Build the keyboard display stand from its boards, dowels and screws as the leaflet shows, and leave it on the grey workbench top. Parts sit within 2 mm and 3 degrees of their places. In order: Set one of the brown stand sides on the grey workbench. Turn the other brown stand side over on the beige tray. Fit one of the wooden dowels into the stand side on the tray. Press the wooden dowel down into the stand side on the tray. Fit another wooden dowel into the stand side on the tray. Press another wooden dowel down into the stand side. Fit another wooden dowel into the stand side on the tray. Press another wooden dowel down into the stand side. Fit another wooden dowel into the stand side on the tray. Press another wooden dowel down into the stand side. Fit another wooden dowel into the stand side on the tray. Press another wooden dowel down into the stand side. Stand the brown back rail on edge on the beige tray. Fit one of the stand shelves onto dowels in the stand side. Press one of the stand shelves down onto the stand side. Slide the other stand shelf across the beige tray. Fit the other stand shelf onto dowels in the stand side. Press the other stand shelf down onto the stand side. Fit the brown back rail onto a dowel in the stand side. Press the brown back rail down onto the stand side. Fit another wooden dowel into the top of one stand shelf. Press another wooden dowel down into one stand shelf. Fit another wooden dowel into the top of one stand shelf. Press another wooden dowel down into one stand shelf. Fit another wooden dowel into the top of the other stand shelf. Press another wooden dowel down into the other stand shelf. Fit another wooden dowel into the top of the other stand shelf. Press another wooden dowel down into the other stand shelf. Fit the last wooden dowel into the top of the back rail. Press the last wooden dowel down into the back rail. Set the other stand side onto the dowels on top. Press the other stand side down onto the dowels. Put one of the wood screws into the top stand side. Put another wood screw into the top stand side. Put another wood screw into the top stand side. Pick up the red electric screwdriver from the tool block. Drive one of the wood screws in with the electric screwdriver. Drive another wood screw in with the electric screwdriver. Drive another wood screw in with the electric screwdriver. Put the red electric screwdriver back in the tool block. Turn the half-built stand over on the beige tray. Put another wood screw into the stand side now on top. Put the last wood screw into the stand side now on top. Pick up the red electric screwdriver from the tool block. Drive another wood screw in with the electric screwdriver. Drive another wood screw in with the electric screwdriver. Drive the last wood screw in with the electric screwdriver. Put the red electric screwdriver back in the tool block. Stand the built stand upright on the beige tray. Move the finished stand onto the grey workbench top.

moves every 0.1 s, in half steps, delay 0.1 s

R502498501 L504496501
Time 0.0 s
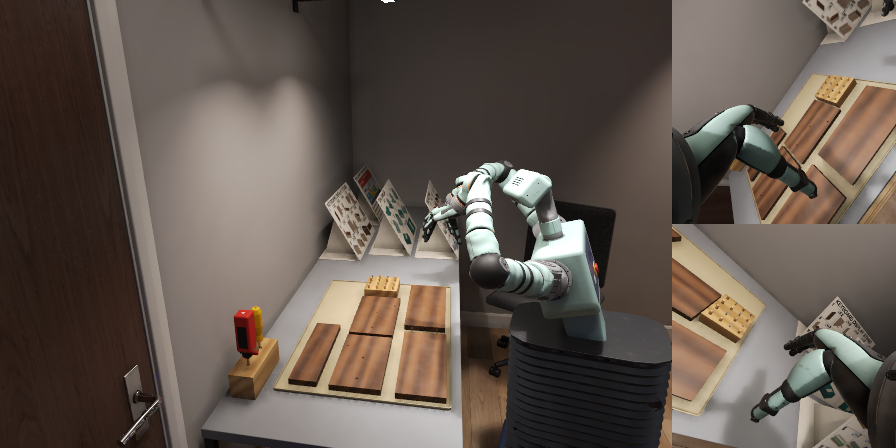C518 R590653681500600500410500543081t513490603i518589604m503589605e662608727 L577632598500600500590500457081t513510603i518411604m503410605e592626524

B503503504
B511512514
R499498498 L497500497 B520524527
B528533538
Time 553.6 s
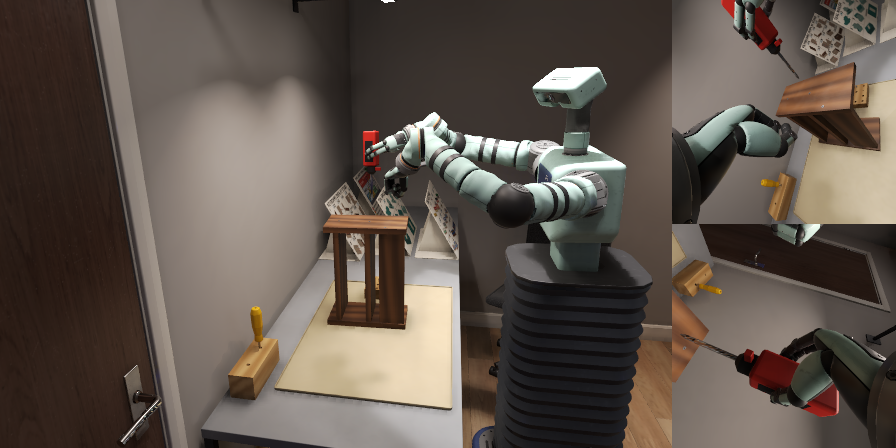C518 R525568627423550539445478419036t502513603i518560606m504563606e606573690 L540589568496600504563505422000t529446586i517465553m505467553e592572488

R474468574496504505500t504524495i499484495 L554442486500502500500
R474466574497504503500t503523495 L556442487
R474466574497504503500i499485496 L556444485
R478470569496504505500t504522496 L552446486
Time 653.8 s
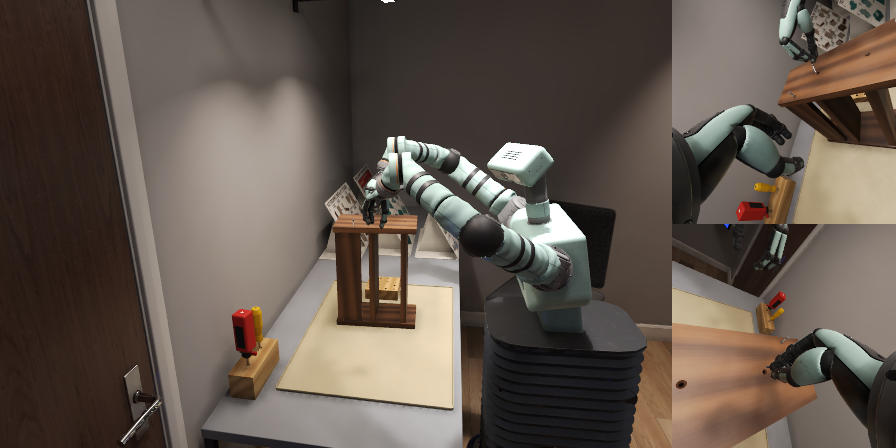C518 R528611623500600500417500445000t513537604i521543606m505541605e600587684 L525607571496600505563506422030t513482604i518440606m503439605e576591492

hold
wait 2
R504498501
R504502501
R504504501
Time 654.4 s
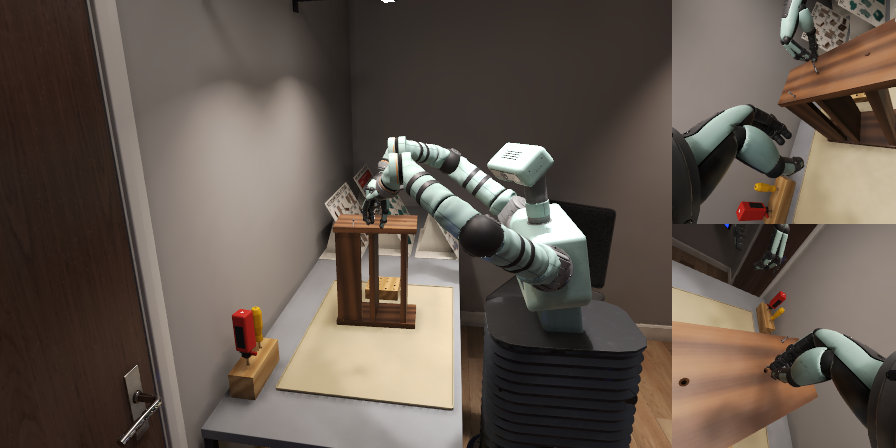C518 R528612623500600500417500445000t513537604i521543606m505541605e600587684 L525607571496600505563506422030t513482604i518440606m503439605e576591492

R502506501e497500497
R498506499e497502497
R499506498e493504496
R497506497
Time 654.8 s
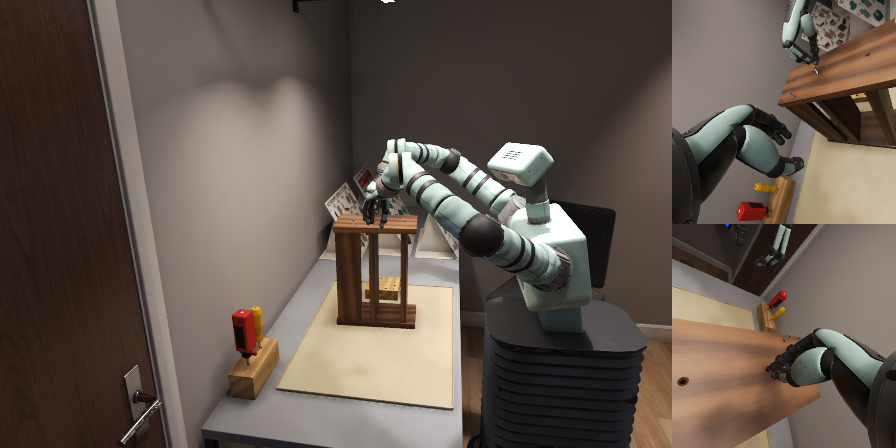C518 R528613623500600500417500445000t513537604i521543606m505541605e600587684 L525607571496600505563506422030t513482604i518440606m503439605e576591492

R499508498
R501508498
Rt499499500i500501500m500503500
R502500501t499492500i500507500m500509500
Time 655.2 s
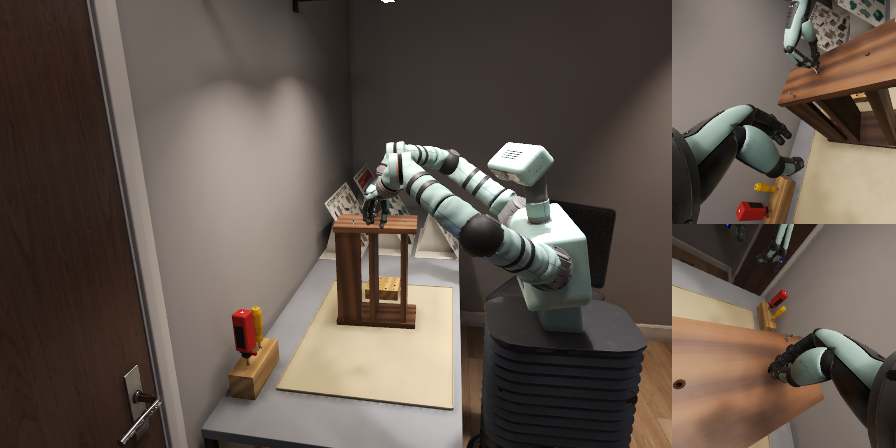C518 R527615622500600500417500445000t513537604i521543606m505541605e599588684 L525607571496600505563506422030t513482604i518440606m503439605e576591492

R502498501t499487500i500512500m500513500
Rt500487500i500511500m500512500
Rt500492500m500507500
Ri499503500
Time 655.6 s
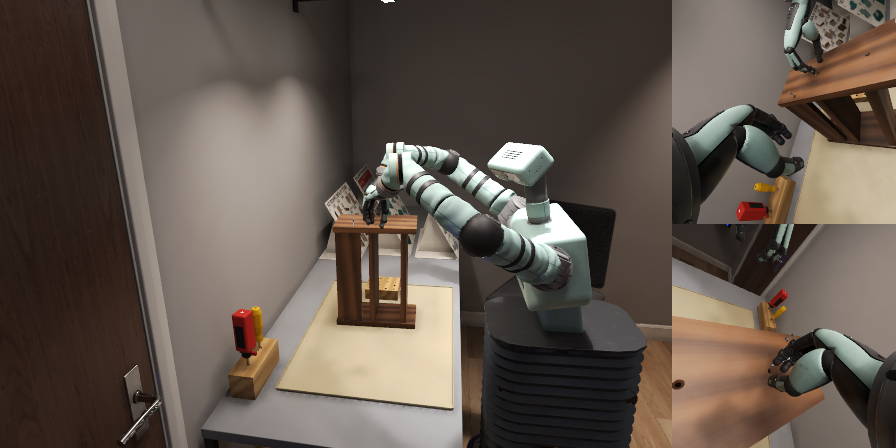C518 R527616622500600500417500445018t513524604i521555606m505555605e599588684 L525607571496600505563506422030t513482604i518440606m503439605e576591492

hold
hold
hold
R504496501
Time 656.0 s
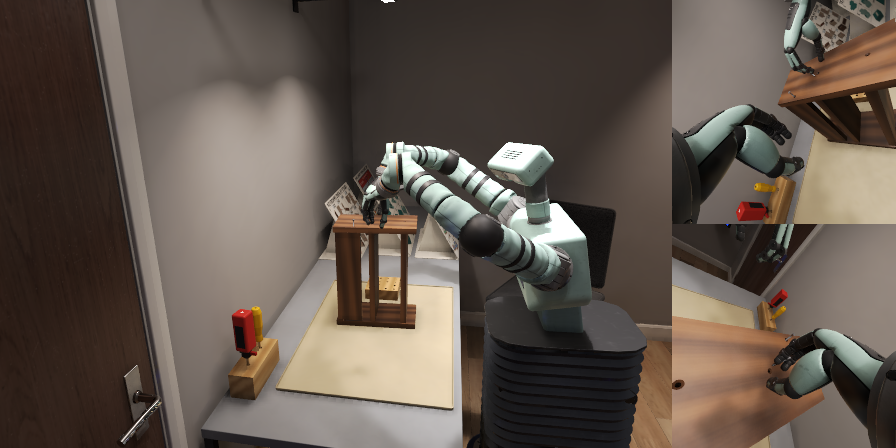C518 R527616622500600500417500445020t513523604i520556606m505556605e599588684 L525607571496600505563506422030t513482604i518440606m503439605e576591492

R504486501
R502476501i501500500
R502474499
R504474499
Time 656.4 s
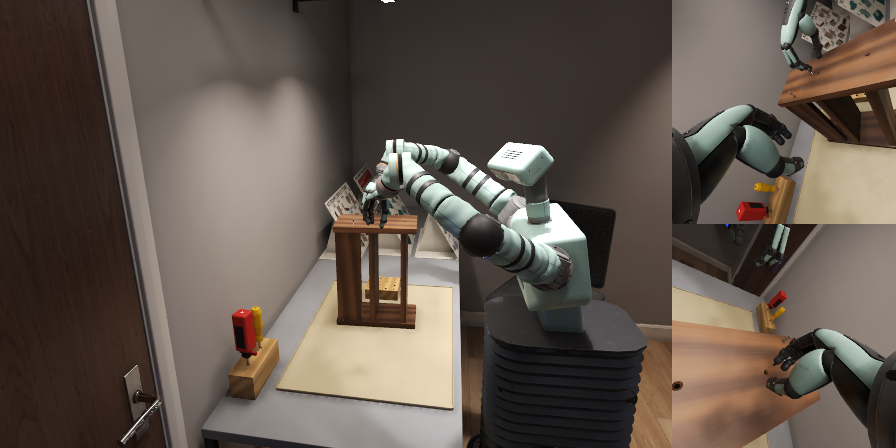C518 R527613622500600500417500445020t513523604i520556606m505556605e599587683 L525607571496600504563506422030t513482604i518440606m503439605e576591492

R504482501
Ri499500500
hold
hold
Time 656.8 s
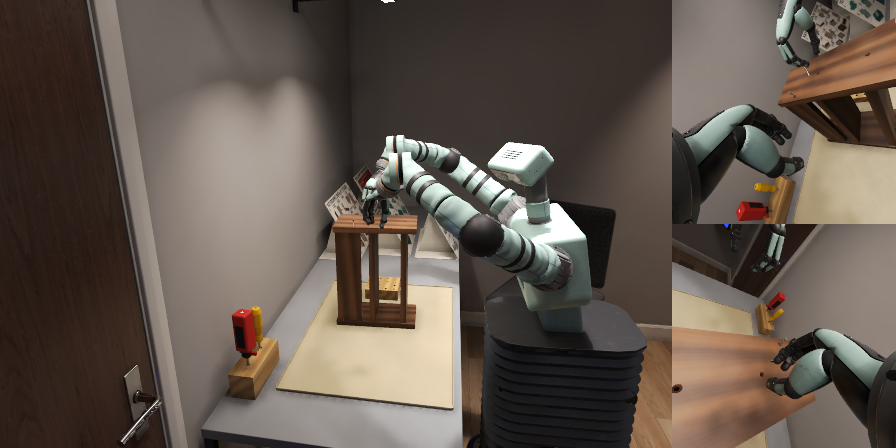C518 R527610622500600500417500445020t513523604i520556606m505556605e599586682 L525607571496600505563506422030t513482604i518440606m503439605e576591492

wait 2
R504496501
hold
Ri501500500
hold
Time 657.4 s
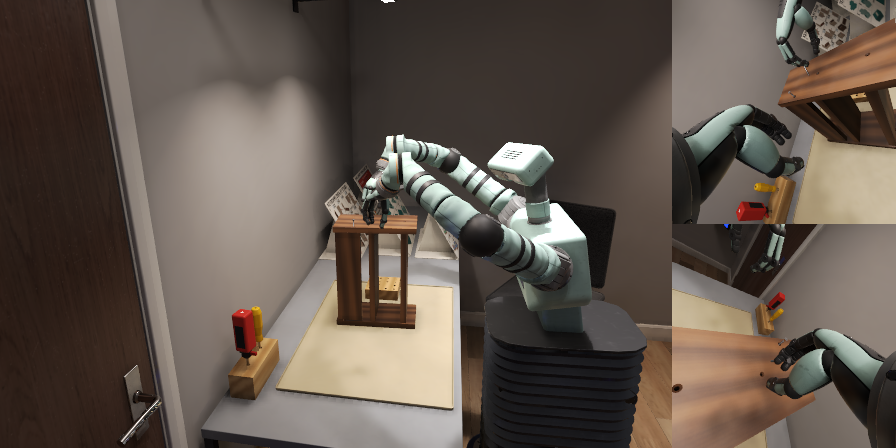C518 R527610622500600500417500445020t513523604i520556606m505556605e599586682 L525607571496600505563506422030t513482604i518440606m503439605e576591492

hold
hold
R510502509i499500500
R515506515
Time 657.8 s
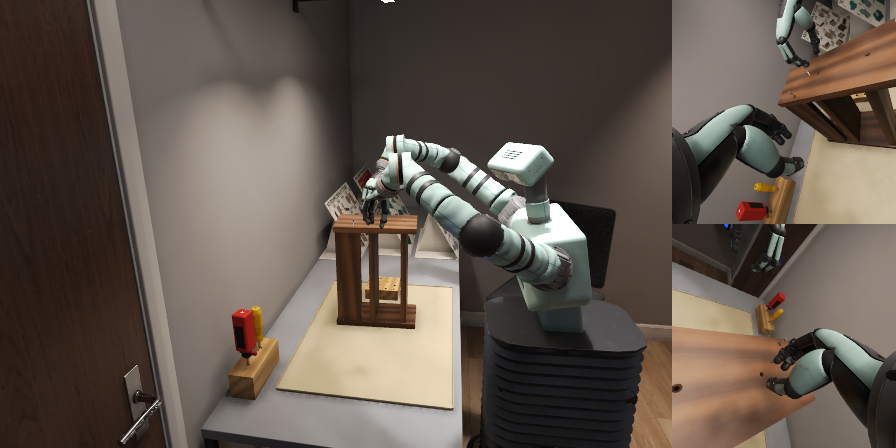C518 R528610623500600501417500445020t513523604i520556606m505556605e600586683 L525607571496600505563506422030t513482604i518440606m503439605e576591492

R516506515
R516504515
R512504510
R507506504
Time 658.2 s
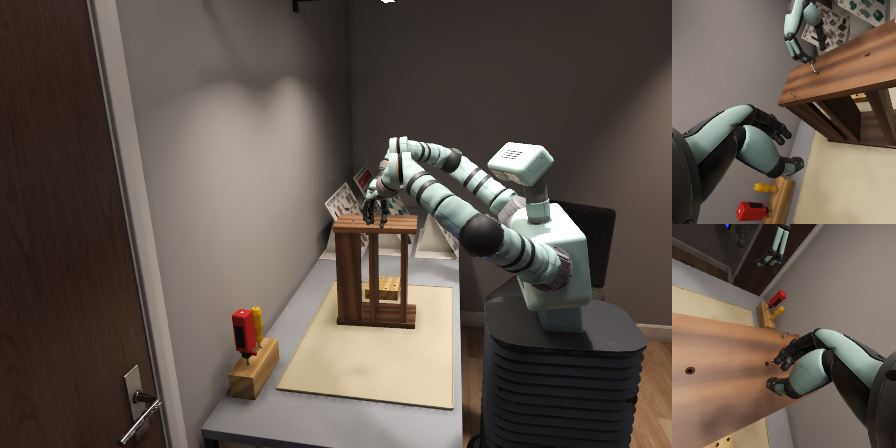C518 R530612625499600500417500445020t513523604i520556606m505556605e602587687 L525607572496600505563506422030t513482604i518440606m503439605e576591492

hold
Ri501500500
hold
hold
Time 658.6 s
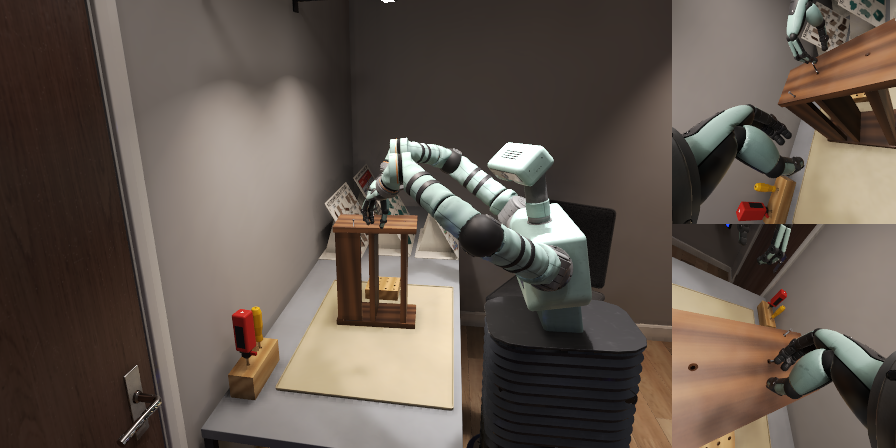C518 R530613626500600500417500445020t513523604i520556606m505556605e602588688 L525607571496600505563506422030t513482604i518440606m503439605e576591492

hold
Ri499500500
hold
hold
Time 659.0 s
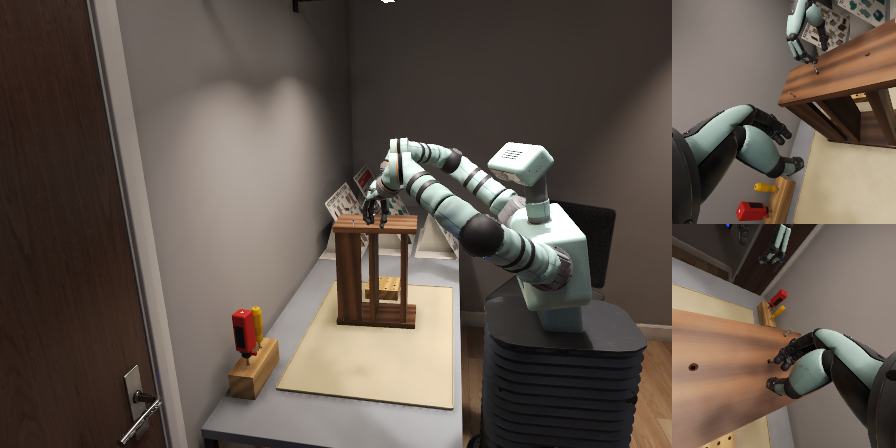C518 R530613626500600500417500445020t513523604i520556606m505556605e602587687 L525607571496600504563506422030t513482604i518440606m503439605e576591492

hold
R502498501
R502500501
R502502501
R502504501i501500500
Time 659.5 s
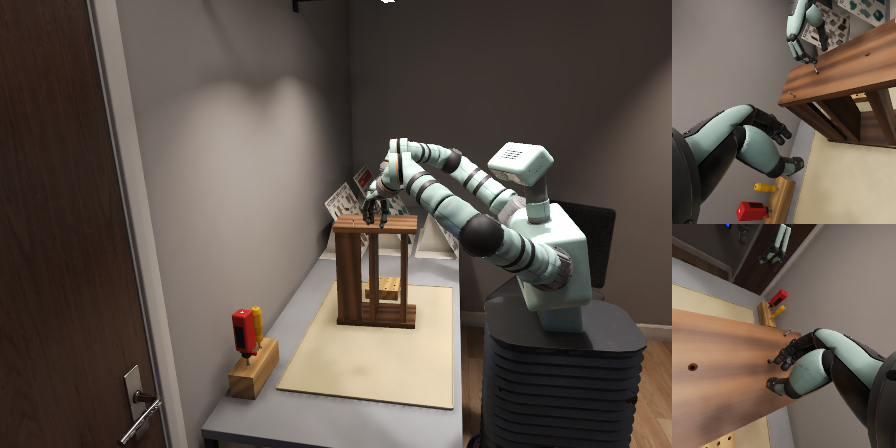C518 R530613626500600500417500445020t513523604i520556606m505556605e602588687 L525607571496600505563506422030t513482604i518440606m503439605e576591492

R502504499
R503504497
R501504496
R502502494i499500500
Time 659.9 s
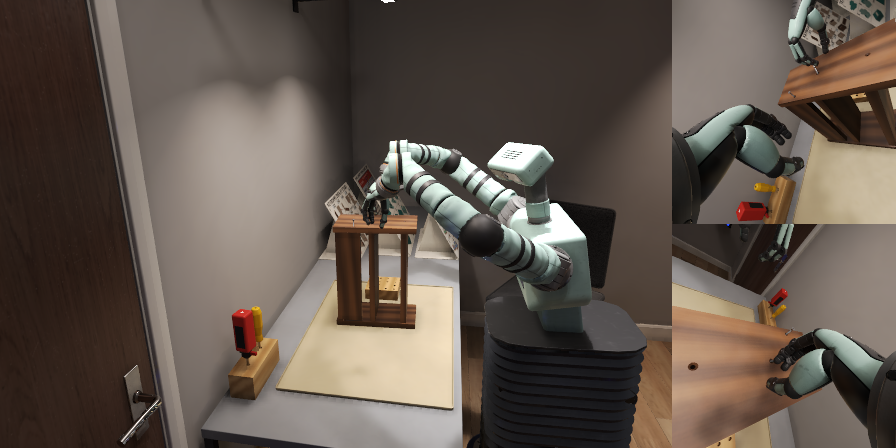C518 R530615625500600500417500445020t513523604i521556606m505556605e602588688 L525607571496600504563506422030t513482604i518440606m503439605e576591492

R502500494
R501502496
R501504498
R502504499
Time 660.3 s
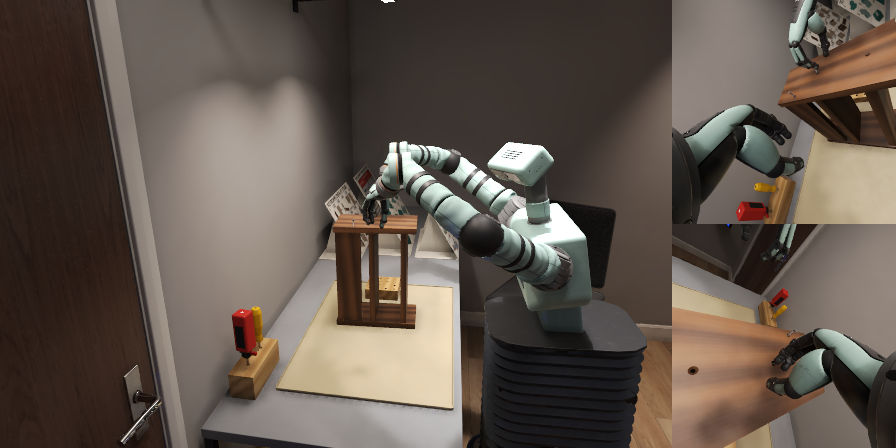C518 R530616624500600500417500445020t513523604i520556606m505556605e601588687 L525607571496600505563506422030t513482604i518440606m503439605e576591492

R502506499
R502506499
hold
Ri501500499
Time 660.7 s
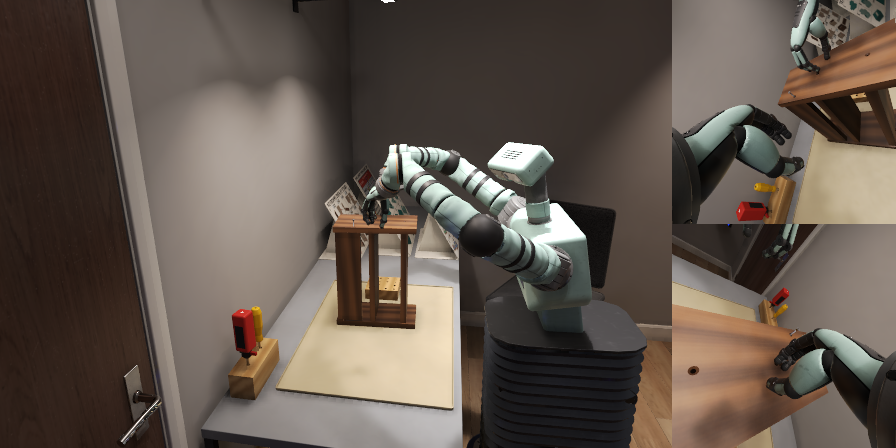C518 R530618624500600500417500445020t513523604i520556606m505556605e601589687 L525607571496600505563506422030t513482604i518440606m503439605e576591492

R504498501
hold
hold
Ri499500501
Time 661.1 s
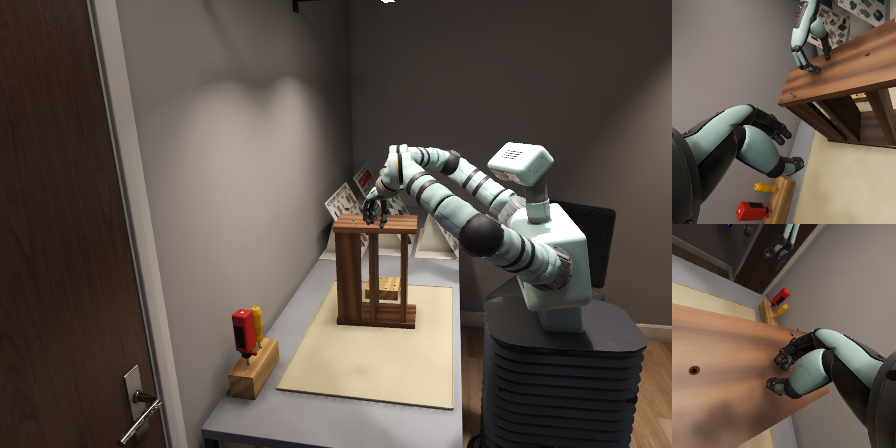C518 R530618624500600500417500445020t513523604i521556605m505556605e601589687 L525607571496600505563506422030t513482604i518440606m503439605e576591492

hold
R502498499
R501498498
R499496498
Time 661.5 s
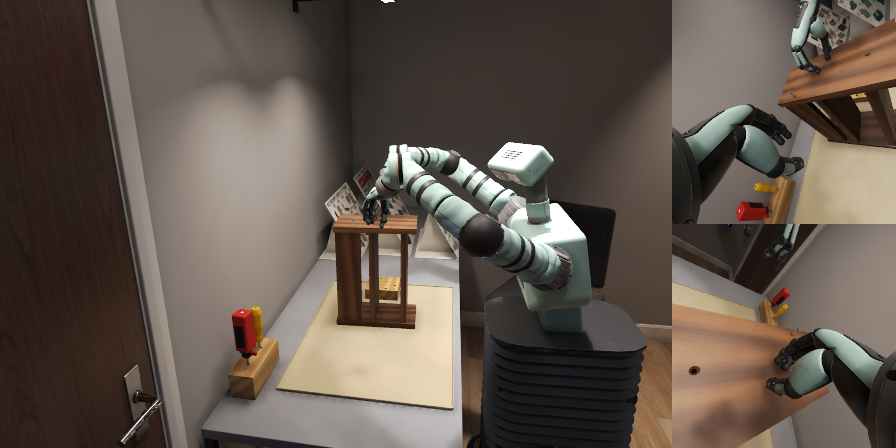C518 R530618623500600500417500445020t513523604i520556606m505556605e601589687 L525607571496600505563506422030t513482604i518440606m503439605e576591492

R499496498
R499496498
R501498498
R501498498i501500499
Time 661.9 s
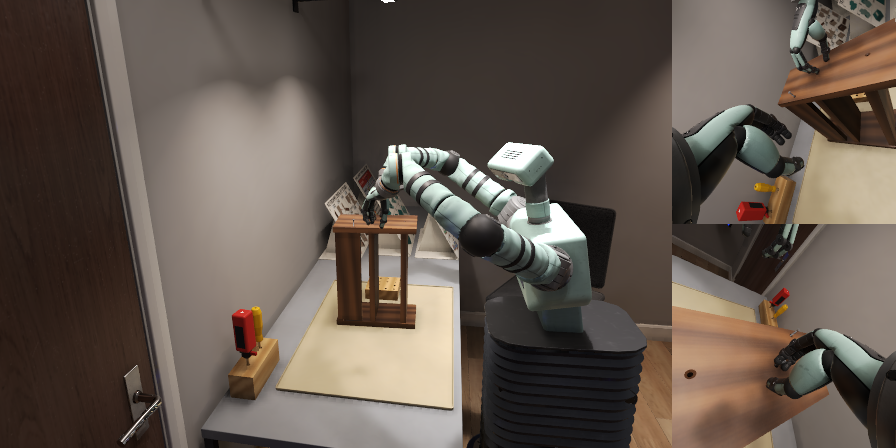C518 R529618623500600500417500445020t513523604i520555606m505556605e600589686 L525607571496600504563506422030t513482604i518440606m503439605e576591492

hold
hold
Ri500501500
Ri500501501
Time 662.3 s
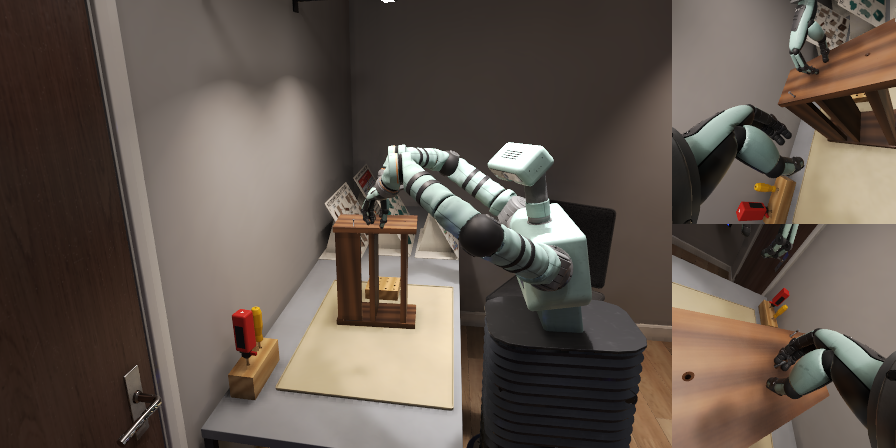C518 R529618623500600500417500445019t513523604i520555605m505556605e600589686 L525607571496600505563506422030t513482604i518440606m503439605e576591492

R502496499
R501496498
R499498498
R497498497
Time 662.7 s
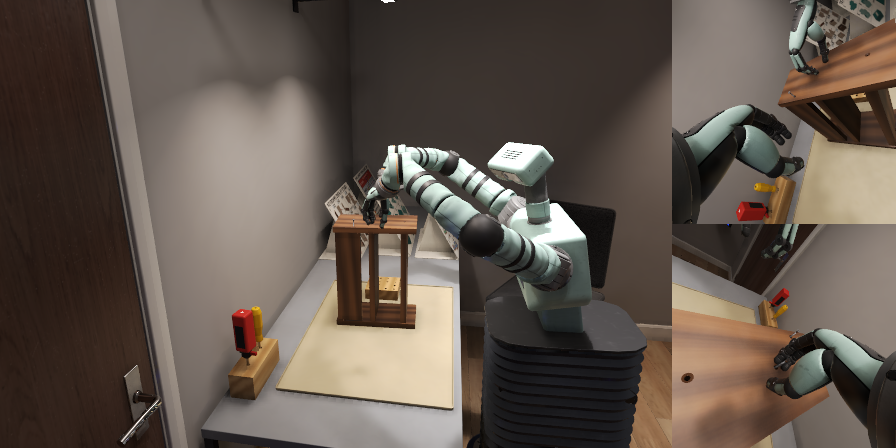C518 R528618622500600500417500445020t513523604i521556605m505556605e599589686 L525607571496600504563506422030t513482604i518440606m503439605e576591492

R497496497
R497496497
R499498498
hold
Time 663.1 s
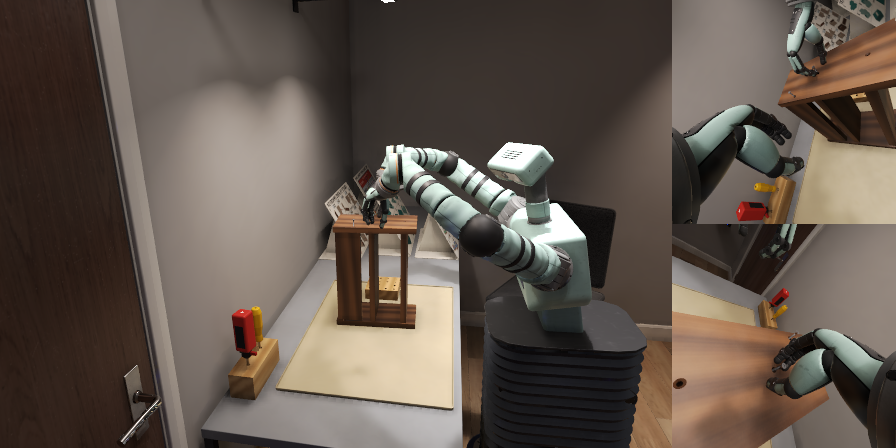C518 R527618622500600500417500445020t513523604i521556606m505556605e598589685 L525607571496600504563506422030t513482604i518440606m503439605e576591492

hold
R501490498
R499482498
R499472498
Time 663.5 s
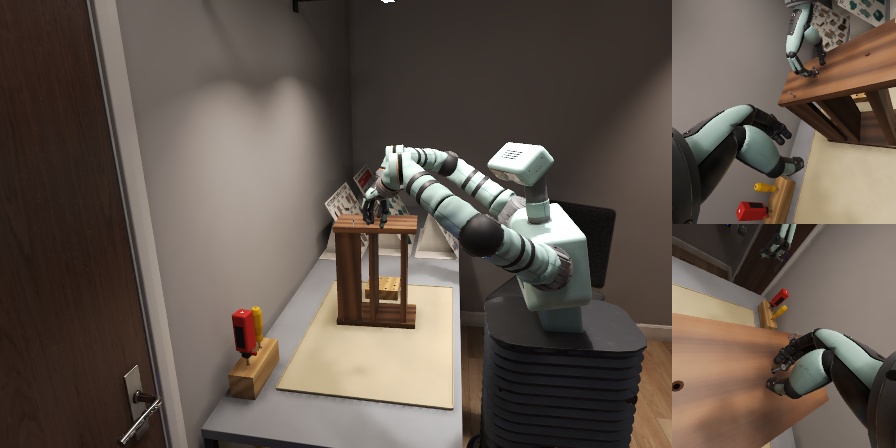C518 R527617621500600500417500445020t513523604i521556606m505556605e598589684 L525607571496600504563506422030t513482604i518440606m503439605e576591492

R501464498
R502458499
R504458507e504484487
R510470536499506502500
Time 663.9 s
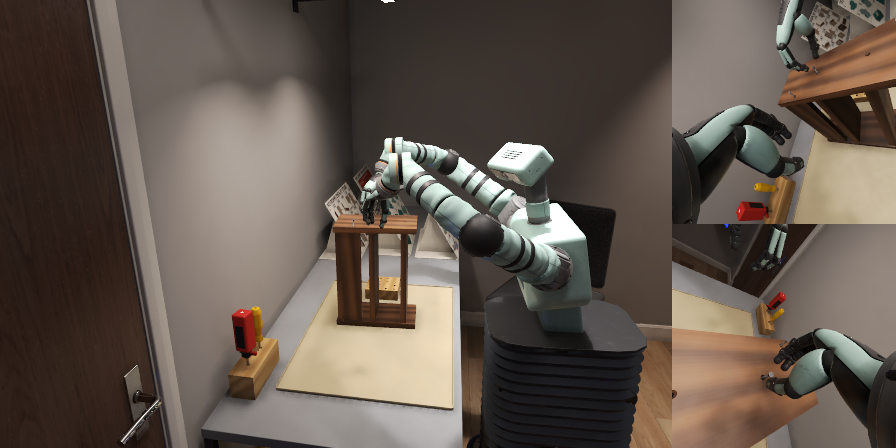C518 R526611621500600500417500445020t513523604i521556606m505556605e598587681 L525607571496600504563506422030t513482604i518440606m503439605e576591492

R514484567499514502500
R513508585501516502500
R509534590501516502500
R504554580500518500500
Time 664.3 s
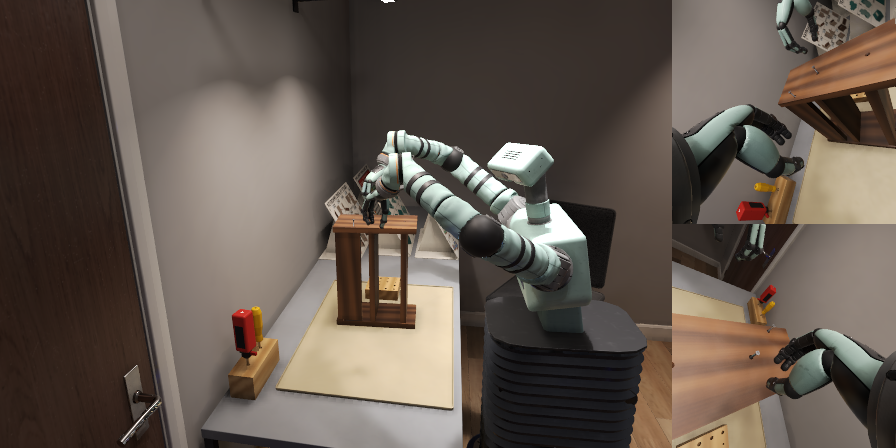C518 R528608633498600501412499452020t513523604i521556606m505556605e604586688 L525607571496600505563506422030t513482604i518440606m503439605e576591492

R500566571500516500500
R499574562502514501500
R498580556502514501500e518528532
R498582549500514500500
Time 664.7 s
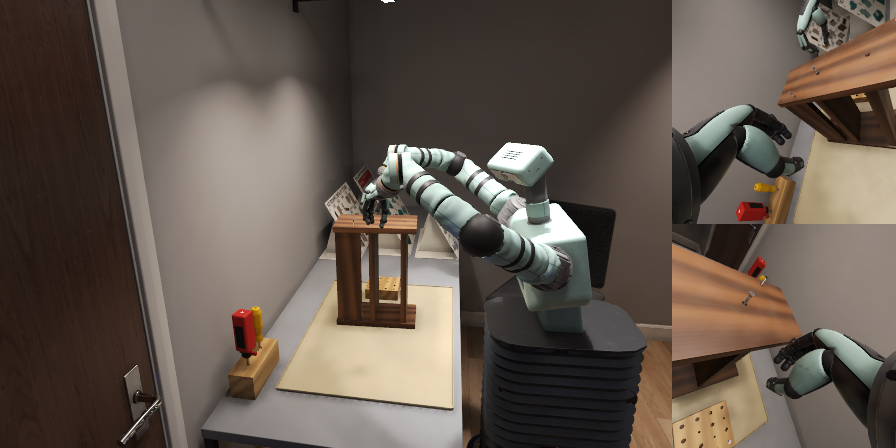C518 R527623650498600501407498463020t513523604i521556606m505556605e610593699 L525607572496600505563506422030t513482604i518440606m503439605e576591492

R499584548500512500500
R497586545500512500500
R498588543500512500500
R501588540500512500500
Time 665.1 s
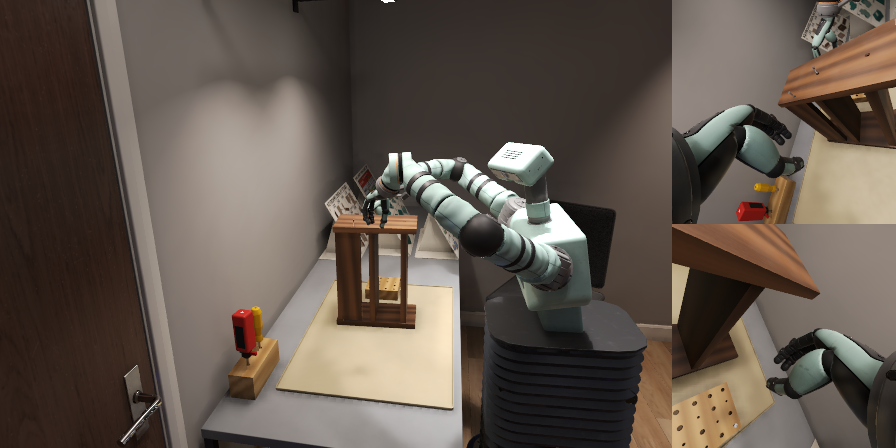C518 R526645662498600501404498474020t513523604i521556606m505556605e613602707 L525607572496600504563506422030t513482604i518440606m503439605e576591492

R502588538500512500500
R502588538500512500500
R504590537501512498500e494530507
R508590536499512498500
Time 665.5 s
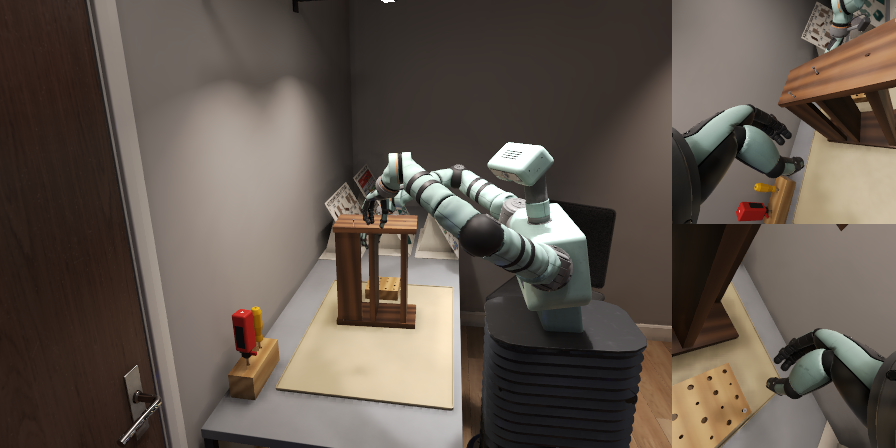C518 R526663669498600501402498481020t513523604i521556606m505556605e614608709 L525607572496600504563506422030t513482604i518440606m503439605e576591492

R508588536498512499500
R512590537498512499500
R513582533498512499500
R508548521500508500500
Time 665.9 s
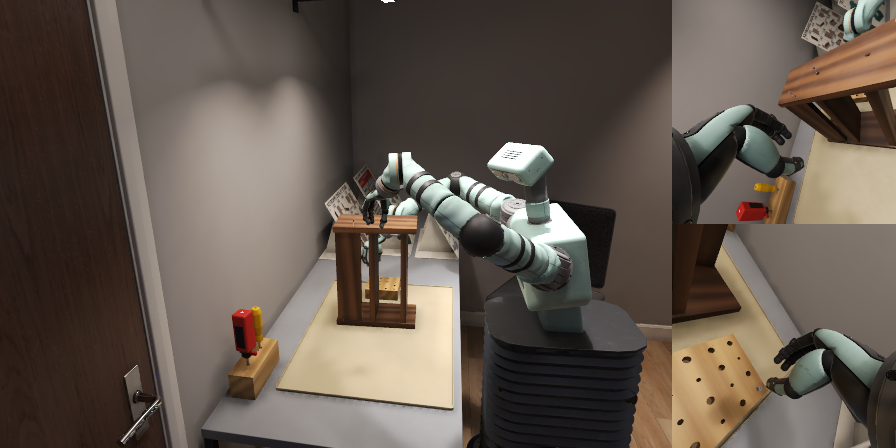C518 R528684678500600500400500491020t513523604i521556606m505556605e614616712 L525607572496600504563506422030t513482604i518440606m503439605e576591492

hold
R502498499
R503496497
R503498497
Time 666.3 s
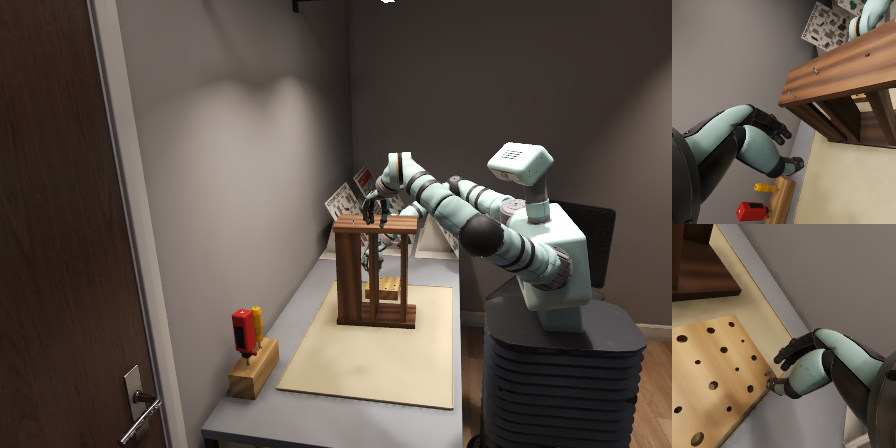C518 R528691681500600500400500494020t513523604i521556606m505556605e614619712 L525607572496600504563506422030t513482604i518440606m503439605e576591492

R501508498
R501518496
R501520496
R501514498
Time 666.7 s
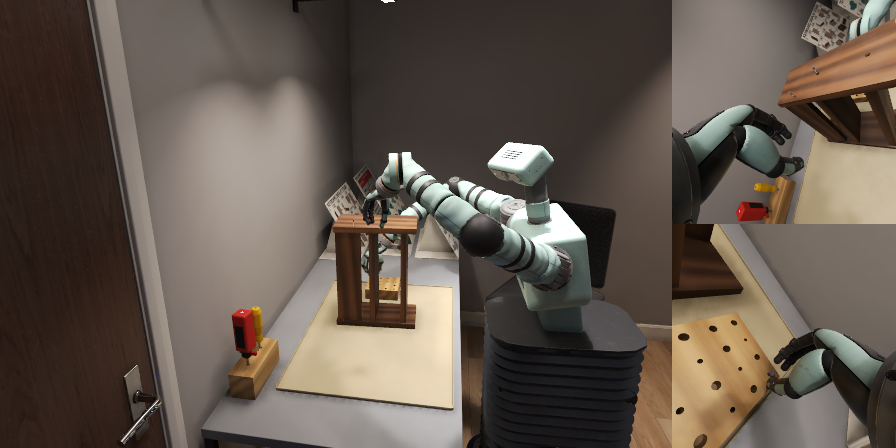C518 R528694680500600500400500494020t513523604i521556606m505556605e613621712 L525607572496600504563506422030t513482604i518440606m503439605e576591492

R502506499
hold
hold
hold
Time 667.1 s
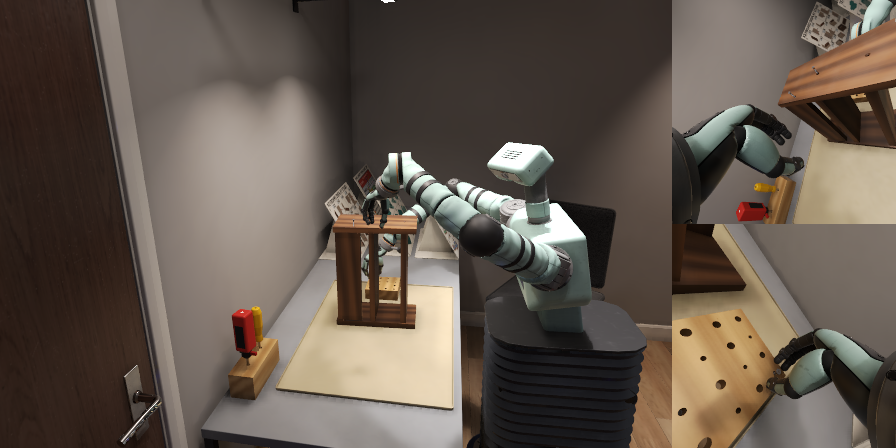C518 R528696680500600500400500494020t513523604i520556606m505556605e613622712 L525607572496600504563506422030t513482604i518440606m503439605e576591492

Ri499499500
Rt500504500i499494500m500495500
hold
Rt500504500i500494500m500495500
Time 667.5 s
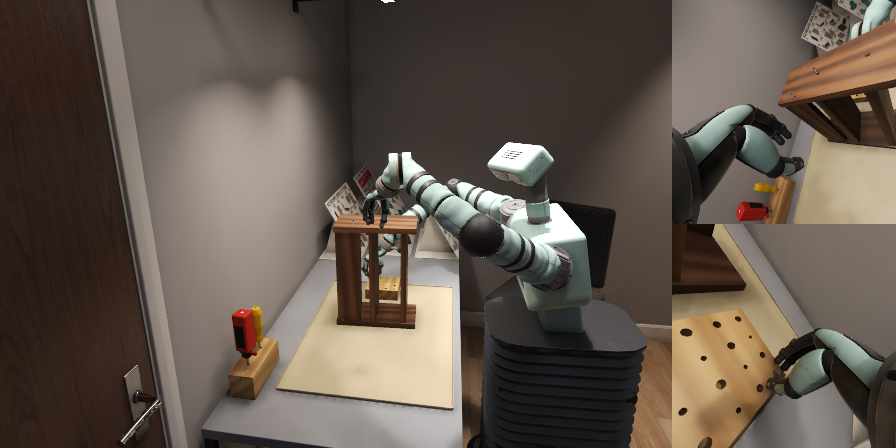C518 R528696680500600500400500494018t513524604i520555606m505555605e613622712 L525607572496600504563506422030t513482604i518440606m503439605e576591492

Rt500504500i500494500m500495500
Rt500504500i500494500m500495500
Rt500504500i500493499m500495500
Rt500504500i500494499m500495500
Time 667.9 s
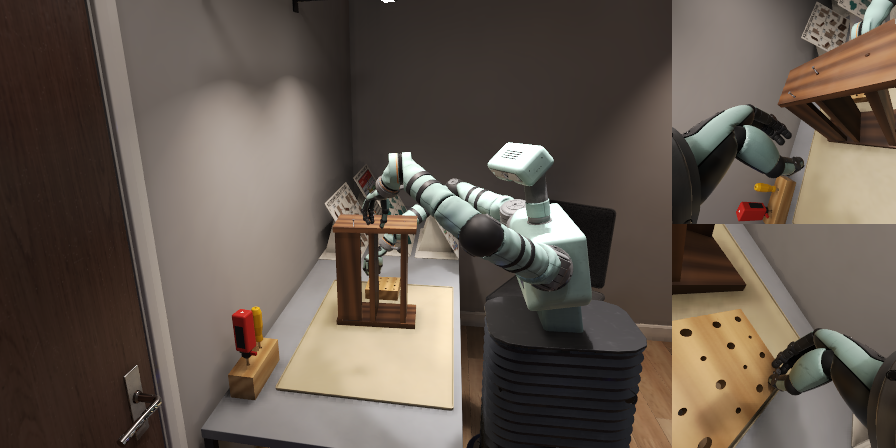C518 R528695680500600500400500494005t513530604i520547606m505547605e613622712 L525607572496600504563506422030t513482604i518440606m503439605e576591492

Rt500504500m500495500
Rt500501499i500499499m500499499
Rt500503499i499499499m500499499
Rt500504499i499498500m500498499
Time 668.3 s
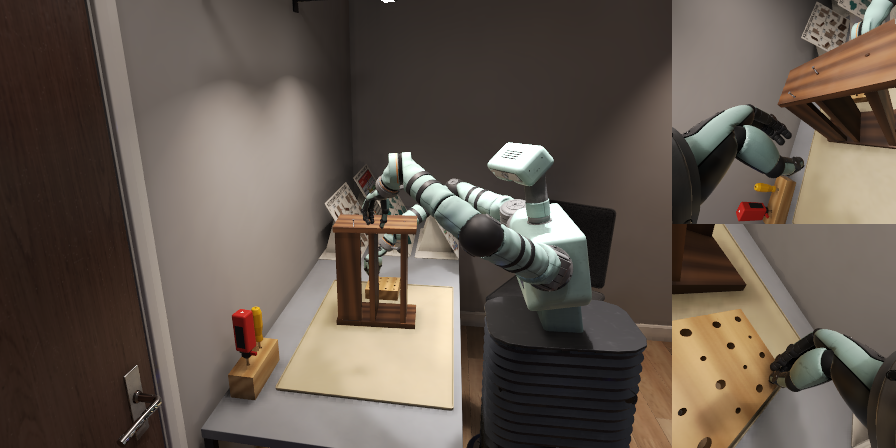C518 R528695680500600500400500494000t513531605i520543605m506544606e613621712 L525607572496600504563506422030t513482604i518440606m503439605e576591492

Ri499497500
hold
R502494501t500503499
R502488501i500497499m500498499
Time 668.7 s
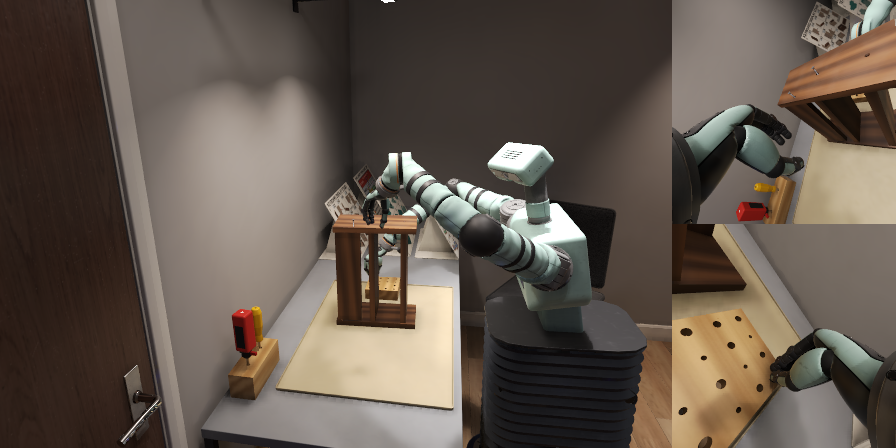C518 R528696680500600500400500494000t513533604i520542606m506544605e613622712 L525607572496600504563506422030t513482604i518440606m503439605e576591492

R502478499t500503499
R502466499
R502458499
R502454499e501476496
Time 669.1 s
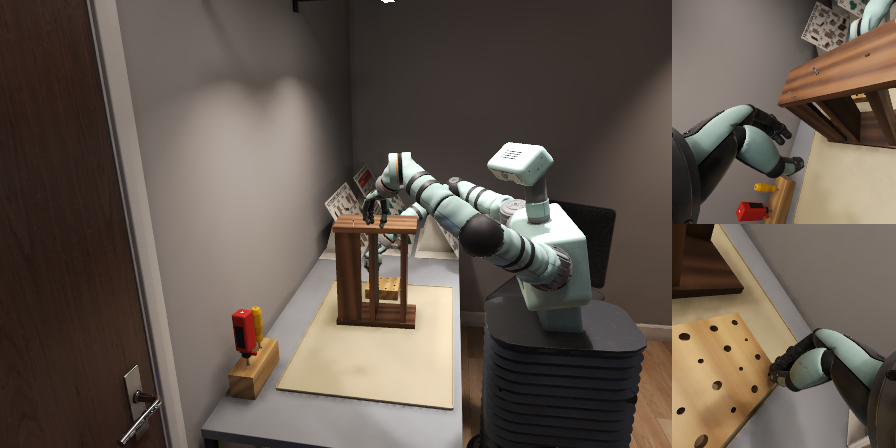C518 R528692680500600500400500494000t513533604i520541605m506543605e614620712 L525607572496600504563506422030t513482604i518440606m503439605e576591492

R505444491500498500500
R512426479499494498500
R520412468497490497500
R523406463497488497500
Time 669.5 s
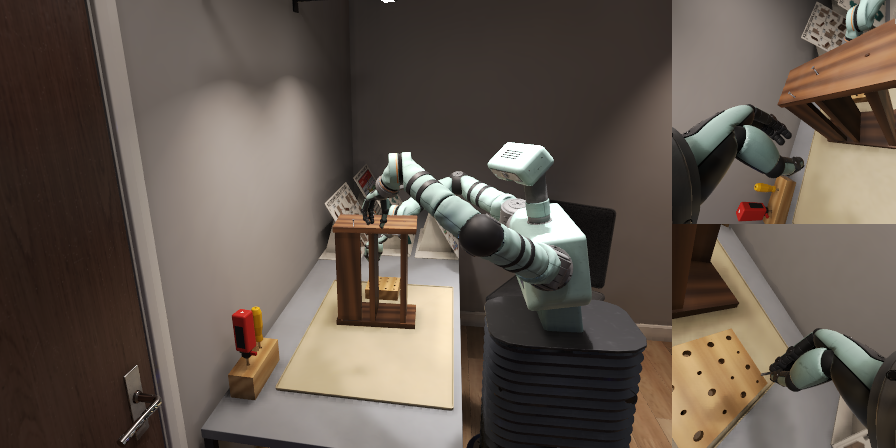C518 R530677677501600499400501491000t513533604i520540605m506543605e618611712 L525607572496600504563506422030t513482604i518440606m503439605e576591492

R526406460499486498500
R527404458500486500500
R525406457499486502500
R525406455499484502500
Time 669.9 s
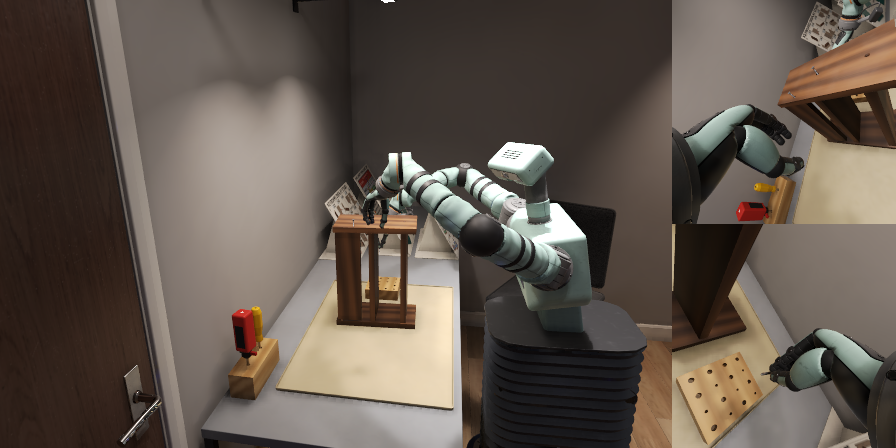C518 R535656668501600498402501481000t513533604i520540605m506543605e622604712 L525607572496600504563506422030t513482604i518440606m503439605e576591492

R526408453501484502500e506464487
R527408451501484502500
R527410450501484504500
R528412448501484504500
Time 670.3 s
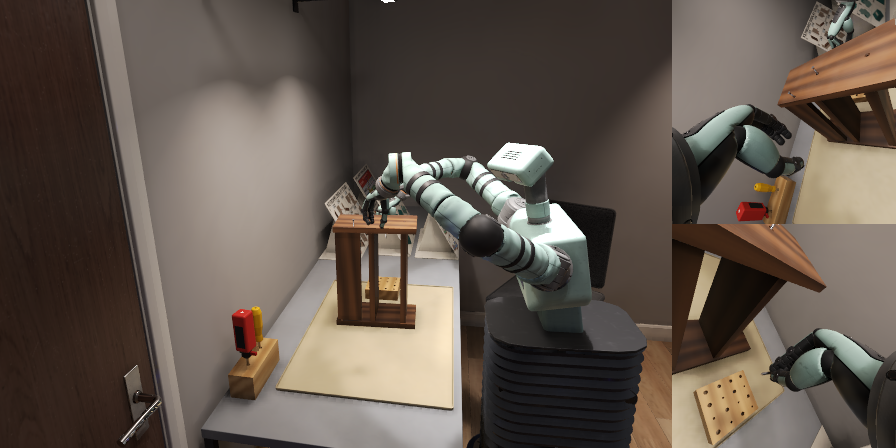C518 R541636658498600499405498469000t513534604i520540605m506543605e624597709 L525607572496600504563506422030t513482604i518440606m503439605e576591493

R526412445501484504500
R525414441503484505500
R525420436501484502500
R524424430501484502500
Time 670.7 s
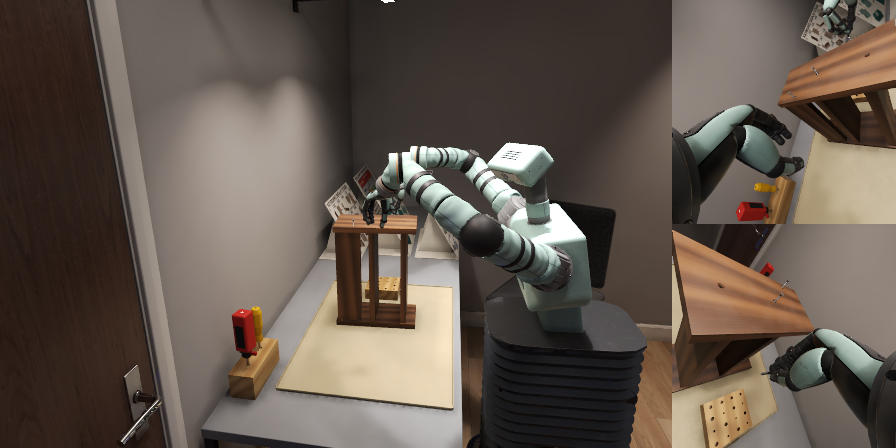C518 R546618646495600500410495458000t513534604i520540605m506543605e621590704 L525607572496600504563506422030t513482604i518440606m503439605e576591493

R522432425501486502500
R519444418500486500500e472460452
R513462410499488496500
R508486407499490489500
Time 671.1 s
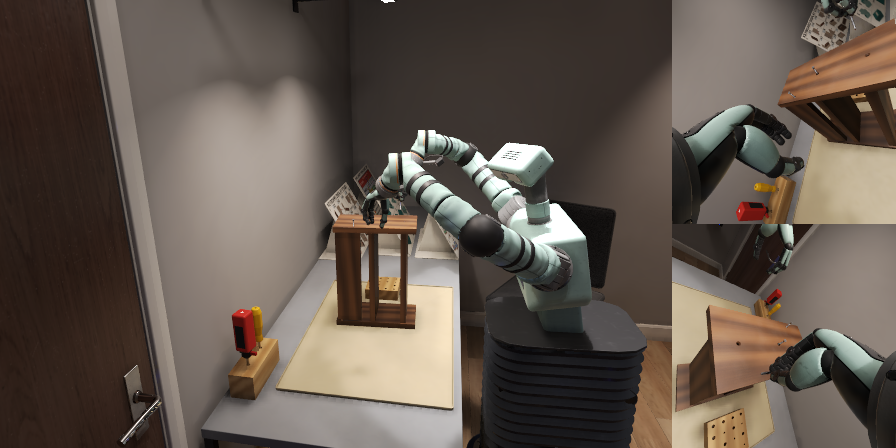C518 R550604628495600501415496448000t513534604i520540605m506543605e616581694 L525607572496600504563506422030t513482604i518440606m503439605e576591493

R503508426498494491500
R501524467499498498500
R503526497
hold
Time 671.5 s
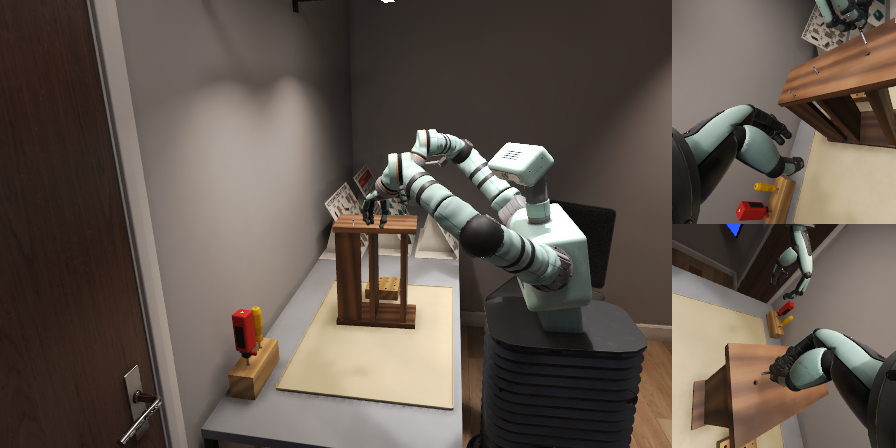C518 R550608615500600501417500445000t513534604i520540605m506543605e611580689 L524607571497600505563506422030t513482604i518440606m503439605e576591493

hold
hold
R502498499
R502500501
